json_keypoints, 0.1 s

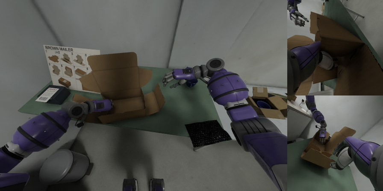R 527 -144 984, 14 47 -87, -1 88 47, 31, tips 15 24 124, 21 70 126, 4 70 126, -13 71 122. L 481 232 839, 61 12 -78, -17 99 2, 0, tips 21 -43 122, 19 -55 125, 5 -50 123, -12 -47 120. Base. Head 0 51. Camera 133 -1 1371, 63 0 -77, 0 -100 0
{"right": {"points": [509.6, -199.9, 1088.5, 526.7, -166.5, 971.7, 526.4, -121.6, 995.6], "thumb": [14.7, 24.1, 124.4], "index": [21.1, 69.9, 125.6], "middle": [4.2, 70.0, 125.6], "ring": [-12.7, 70.7, 121.7]}, "left": {"points": [407.3, 217.5, 932.7, 479.1, 241.6, 839.0, 482.4, 221.8, 838.6], "thumb": [21.1, -43.2, 122.0], "index": [18.9, -54.6, 124.9], "middle": [4.6, -50.3, 123.0], "ring": [-11.9, -47.0, 119.9]}, "base": [0.0, 0.0, 0.000], "head": [0.000, 0.884]}

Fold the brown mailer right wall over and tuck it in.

{"right": {"points": [512.5, -230.9, 1035.1, 535.6, -184.1, 922.9, 535.2, -135.8, 959.3], "thumb": [14.7, 17.1, 124.4], "index": [21.1, 75.9, 125.6], "middle": [4.2, 76.0, 125.6], "ring": [-12.7, 76.7, 121.7]}, "left": {"points": [403.2, 216.2, 921.4, 476.1, 239.9, 828.6, 479.4, 220.2, 828.2], "thumb": [20.1, -69.6, 107.9], "index": [19.7, -34.9, 115.6], "middle": [4.7, -47.5, 121.4]}}
